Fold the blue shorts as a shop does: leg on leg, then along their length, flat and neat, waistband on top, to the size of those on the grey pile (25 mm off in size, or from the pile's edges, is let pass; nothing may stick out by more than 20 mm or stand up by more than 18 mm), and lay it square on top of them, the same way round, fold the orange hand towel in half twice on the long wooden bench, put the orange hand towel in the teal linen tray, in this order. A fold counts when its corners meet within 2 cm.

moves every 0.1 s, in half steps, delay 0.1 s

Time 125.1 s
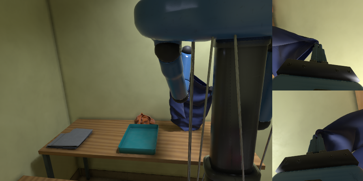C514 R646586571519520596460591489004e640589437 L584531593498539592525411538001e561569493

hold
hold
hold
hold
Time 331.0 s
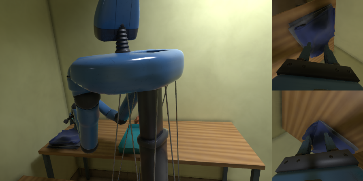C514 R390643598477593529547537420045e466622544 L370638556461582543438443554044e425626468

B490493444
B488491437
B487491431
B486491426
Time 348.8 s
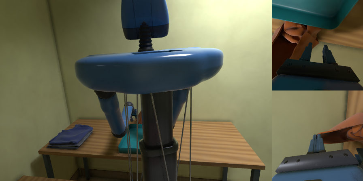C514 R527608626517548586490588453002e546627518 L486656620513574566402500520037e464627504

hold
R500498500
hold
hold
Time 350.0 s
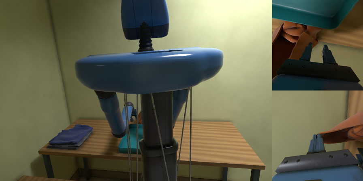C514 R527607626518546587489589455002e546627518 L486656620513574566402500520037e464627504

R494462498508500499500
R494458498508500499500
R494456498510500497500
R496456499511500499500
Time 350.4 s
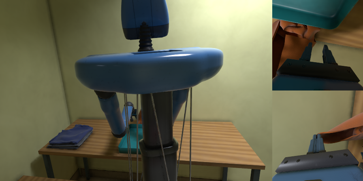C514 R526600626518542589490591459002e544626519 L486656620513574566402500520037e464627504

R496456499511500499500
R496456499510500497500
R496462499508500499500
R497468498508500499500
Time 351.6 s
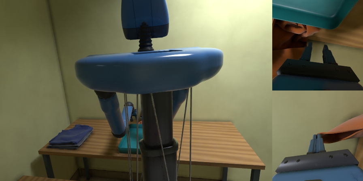C514 R524585625519531593492595471002e541624522 L486656620513574566402500520037e464627504

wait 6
L502494497502500501505
L505488494504500501500
L510480487508500499500
L514470483512500497500
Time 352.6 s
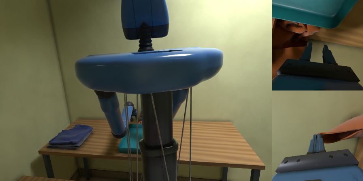C514 R524585625519531593492595470002e541624522 L486654619513573567402500520037e464627503

L517464478518500496505
L521460476520500498500
L524458476518500496500
L527458475519500495500
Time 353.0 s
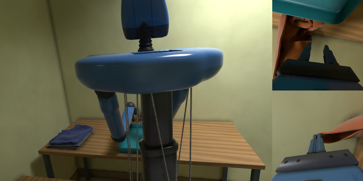C514 R524585625519531593492595470002e541624522 L490646614515563576402499520042e464630495

L527460475522500494500
L531462476524500496503
L533464475524500496500
L534466476524500496494
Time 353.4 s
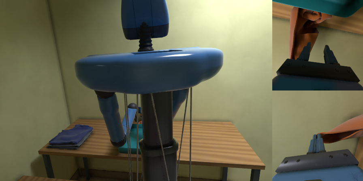C514 R524585625519531593492595470002e541624522 L497638609517549586402500519045e464632487

L534466476524500496500
L535468474524502496500
L533472478522502494504
L531478483518500496500
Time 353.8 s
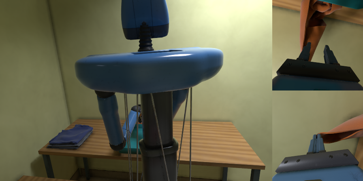C514 R524585625519531593492595470002e541624522 L504631604518535592402499520045e463634480

L521482489512500497500
L513490493507500498500
L505496497
hold
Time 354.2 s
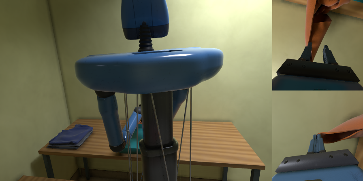C514 R524585625519531593492595470002e541624522 L509628601519525595402500519039e462634477

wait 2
R498498499 L496500499
R496498499 L488500499500502500500
R494498501 L478502498500506500500
R493498499 L470504499499508502500
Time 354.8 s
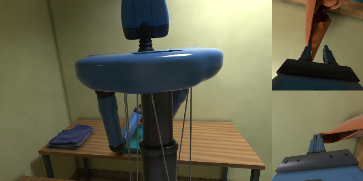C514 R524585625519531593492595470002e541624522 L508628601519525595402500520039e462634476

R488500499 L461504498499508502500
R483500499 L455504495497508500500
R480498500 L455506495497510500500
R478498498 L454506497497510500500
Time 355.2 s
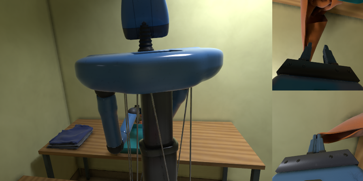C514 R521585625519531593492595471002e540624522 L499629601525526593403499526039e459635473

R481500498 L454506497499510502500
R481500498 L454504497499510502500
R478498498500498500500 L455504495497510500500
R476498499 L454504494497510500500
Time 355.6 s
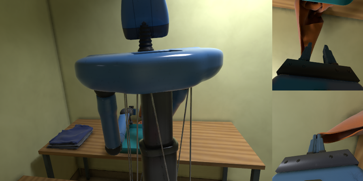C514 R517585625519531593492595470002e538623523 L491630600531528591406499533039e458635471

R473500499 L452506496497510500500
R471500498 L452508496497510500500
R471500498 L455508495497512500500
R471500498 L458508495499514502500
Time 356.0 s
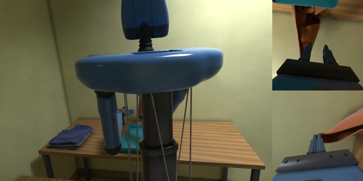C514 R511585625518531593492595470002e535622523 L479631599539530587409500541039e457635471

R470498497500498500500 L459508501498514503500
R467500497500496500500 L458506505498516503500
R464500497500496500500 L457508507496518502500
R462500496500496500500 L457508509497518500500
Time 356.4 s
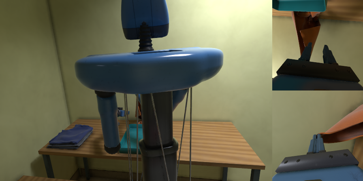C514 R504585624517531594493595470002e532620523 L470633599549532581414499552039e455635475

R460500496500496500500 L459506514499516502500
R458498498501496498500 L459506516498516503500
R458498498501496498500 L460506519496516502500
R457498497500496500500 L461508520496516502500
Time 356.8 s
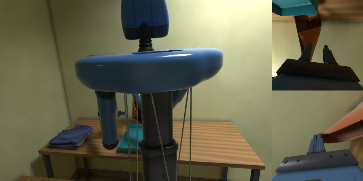C514 R496585624515531594494595470002e528619523 L461635601557533575421499561039e451633484

R457498497500496500500 L461506520498516503500
R455500495500496500500 L461504520499514502500
R458500495502496501500 L465504518499512502500
R465498496502496501500 L472504516499512502500
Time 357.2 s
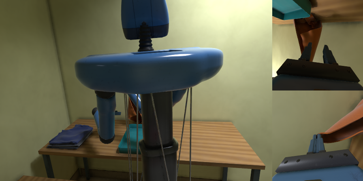C514 R485585623512531594495595469002e523616524 L451636606567536566430499571039e444629495

R475498496 L480502512499508502500
R486500499 L491500508499504502500
L496500505499502502500
R498498499
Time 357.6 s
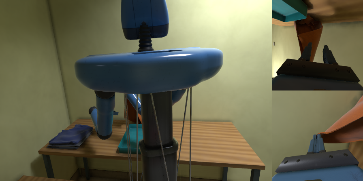C514 R480585623510531595495595470002e521615524 L447637609570536561435500576039e440626502

hold
hold
hold
hold
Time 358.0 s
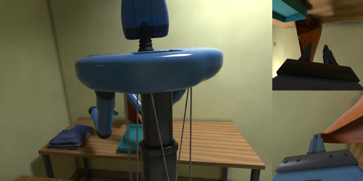C514 R479585623510531595495595470002e521615524 L447637609571537560435500576039e440626502

hold
hold
hold
hold
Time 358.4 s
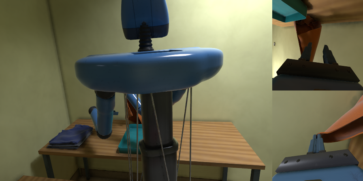C514 R479585623510531595495595470002e521615524 L447637609570537560435500576039e440626502

hold
hold
hold
hold
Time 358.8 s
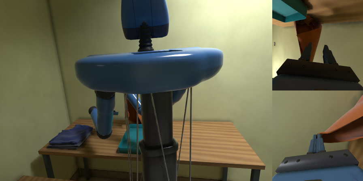C514 R479585623510531595495595470002e521615524 L447637609570537560435500576039e440626502

hold
hold
hold
hold
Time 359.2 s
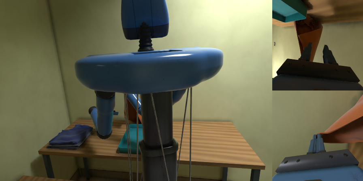C514 R479585623510531595495595470002e521615524 L447637609570537560435500576039e440626502

hold
hold
hold
hold
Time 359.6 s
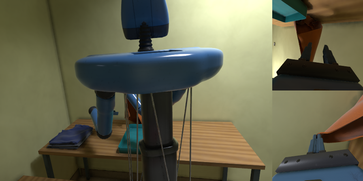C514 R479585623510531595495595470002e521615524 L447637609570537560435500576039e440626502

hold
hold
hold
hold
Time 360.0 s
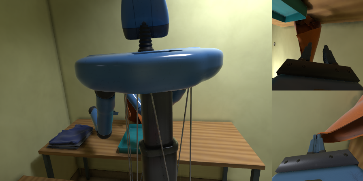C514 R479585623510531595495595470002e521615524 L447637609570537560435500576039e440626502

hold
hold
hold
hold
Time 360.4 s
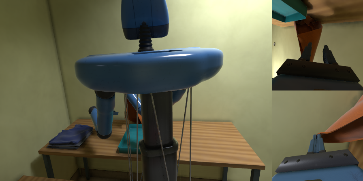C514 R479585623510531595495595470002e521615524 L447637609570537560435500576039e440626502

hold
hold
hold
hold
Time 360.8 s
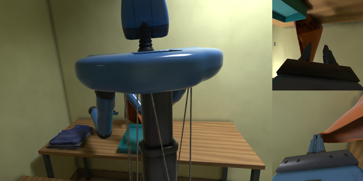C514 R479585623510531595495595470002e521615524 L447637609570537560435500576039e440626502

hold
hold
hold
hold
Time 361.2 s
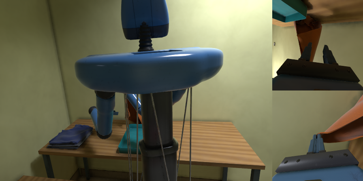C514 R479585623510531595495595470002e521615524 L447637609570537560435500576039e440626502

hold
L502500494500498500506
L505500487500494500500
R501498498 L512500479500488500500
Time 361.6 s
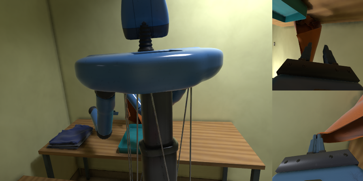C514 R479585623510531595495595470002e521615524 L447637609570537561435500576039e440626502

L516500470500484500500
L522500462500480500500
L525498459500476500500
L526500460500472500500
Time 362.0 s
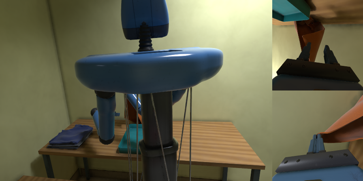C514 R479585623510531595495595470002e521615524 L449637604564537567428500569045e446631491

L527500463501470498500
L532500469501470498500
L537500478498468499500
L540500488497468500500
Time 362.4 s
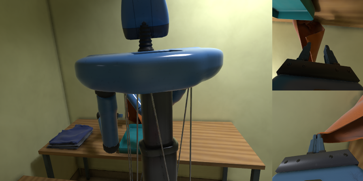C514 R479585623510531595495595470002e521615524 L455637595548537580414500552045e454635474

L541500496499468502500
L544500502500470500500
L549500503498470499500
L548498500497470500500
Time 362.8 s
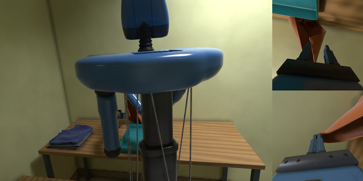C514 R479585623510531595495595470002e521615524 L466638593525539589404500527045e457635464

L543496501497470500500
L531498506497470500500
L517502514499474502500
L506508525500484500500
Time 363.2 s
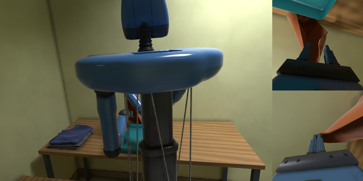C514 R479585622510531595495595470002e521615524 L475637594504541591400500504045e457635465

L499514530
L497512526
L498508516
hold
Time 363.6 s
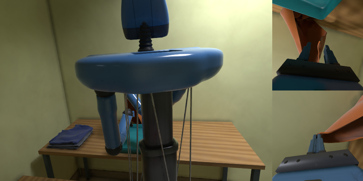C514 R479585623510531595495595470002e521615524 L476639599497540591400500497045e458635471

hold
hold
hold
hold
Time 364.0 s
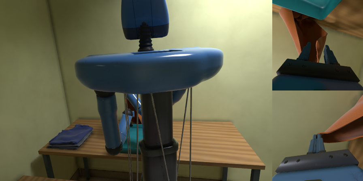C514 R479585623510531595495595470002e521615524 L476640600497541591400500497045e458635471

hold
hold
hold
hold
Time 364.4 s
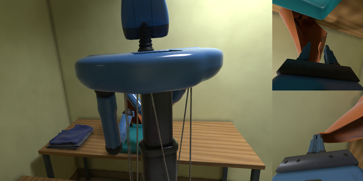C514 R479585623510531595495595470002e521615524 L475640600498541591400500497045e458635471

hold
L500502503
L499504507
L497506510
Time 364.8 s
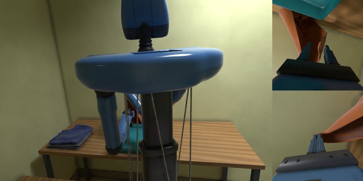C514 R479585623510531595495595470002e521615524 L476640600498541591400500497045e458635472

L495508513
L492510519
L491512521
L491512521
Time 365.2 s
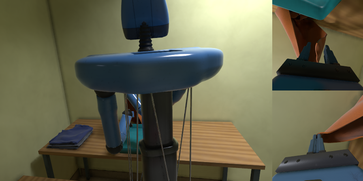C514 R479585623510531595495595470002e521615524 L474642604498541591400500497045e459635474

L494510518
L496506512
L499502507
L500500503
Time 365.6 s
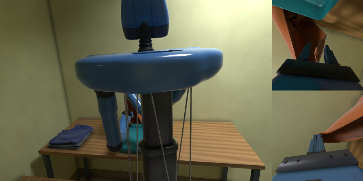C514 R479585623510531595495595470002e521615524 L473644608498541591400500497045e459634477

hold
hold
L500500500499500502460
L500500500499500502460
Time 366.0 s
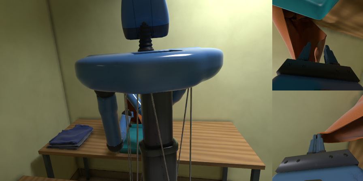C514 R479585623510531595495595470002e521615524 L473645608498541591400500497045e459634478

L501498498500500500460
L501498498501500498463
hold
hold
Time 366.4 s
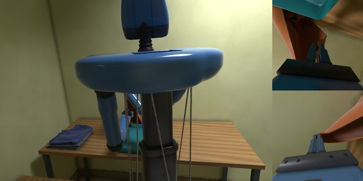C514 R479585623510531595495595470002e521615524 L473644608497541591400500497008e459634478

hold
L500500500
hold
hold
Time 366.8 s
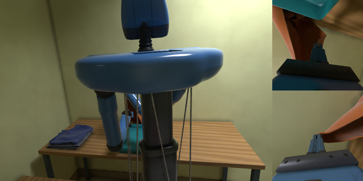C514 R479585623510531595495595470002e521615524 L473644608498541591400500497003e459634478

hold
hold
hold
hold
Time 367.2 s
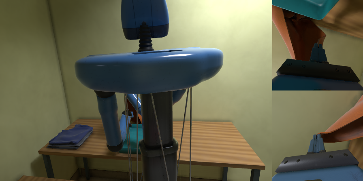C514 R479585623510531595495595470002e521615524 L473645608498541591400500497003e459634478

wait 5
R506498499 L497494500500500503500
R511498499 L495488503499502504500
R522498497 L491480505499502507500
R534496499501502498500 L488472509499502512500
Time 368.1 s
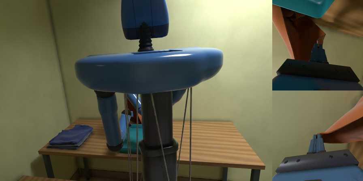C514 R480585622510531595495595470002e521615523 L472643609497541591400499498003e459634478

R542496498 L484464510497504513500
R545494497503502500500 L480458512498504516500
R545494495503504500500 L480458512498504519500
R545494495 L483458512498504519500
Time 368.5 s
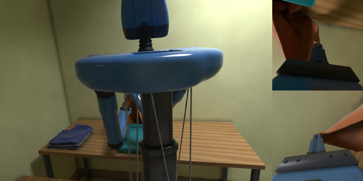C514 R489584622511530595495595470002e526618523 L469636611496542591401489501003e459634482

R545494495 L484456510499504517500
R545496495503502500500 L486456512498504519500
R545494495503504500500 L487454513498504519500
R542494495 L490456510497504520500
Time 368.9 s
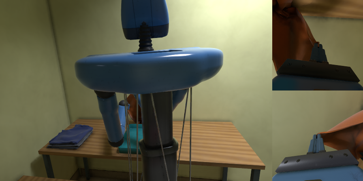C514 R500583621513529595495596472002e530621521 L465625614493542590404473505003e460632488

R541494494503504500500 L493456509498506522500
R537494491 L495456509500508523500
R535496492 L498458509501510524500
R531496493 L499458507505514527500
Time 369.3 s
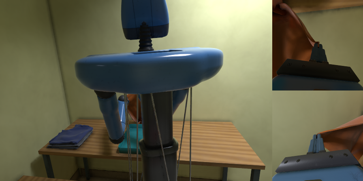C514 R509582619515528595494596473002e534623520 L463616616490542590410458510003e460631494

R531496493500502500500 L501460506506516528500
R530496491 L501460506507516526500
R530494491503502500500 L502460507507518526500
R530494491 L502458507506518528500
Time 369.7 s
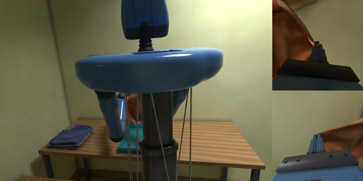C514 R515581618516528595494596473002e537624519 L464607618494536593422440518003e460630496

R530494491 L502460507505516527500
R529494492 L503462505505516527500
R527494491 L505462507506518528500
R526494490503502500500 L505462507507518526500
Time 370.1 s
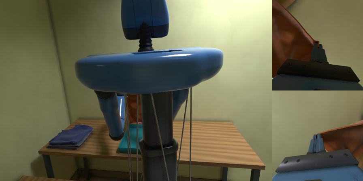C514 R521580616516527595494596474002e541626518 L464600619498532595437426524003e460629500

R526494490 L503464505507516526500
R523494490 L505464504506516528500
R523494490 L508466503505516527500
R523494490501502498500 L510466503505516527500
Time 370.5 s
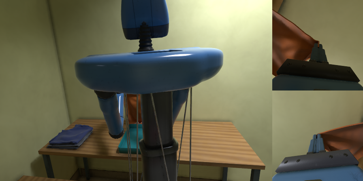C514 R527579614517526595494597475002e543627516 L465591621504527596457414527003e459627503

R522496492 L512466501507518526500
R520496490 L512468501507518526500
R518496486502502501500 L513468503506516528500
R515494487 L516468502505516527500
